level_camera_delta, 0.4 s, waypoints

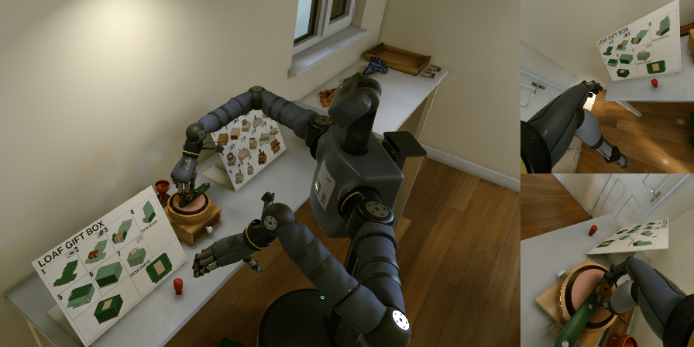R -196 992 1148, 1 100 0, -34 1 -94, 22, tips 15 27 124, 24 63 126, 6 64 125, -9 41 57, -21 40 52. L -24 816 663, 0 100 0, 100 0 -1, 96, tips 15 28 114, 21 -121 114, 4 -122 115, -13 -122 112, -29 -118 91. Base. Camera 1954, 4 61 79, 100 -7 0

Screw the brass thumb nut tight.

R500500501501569501486t503514496i498491497m500494498r499501499l500501499 L500501499t500500500i500500500m500500500r500500500l500500501 B500500500
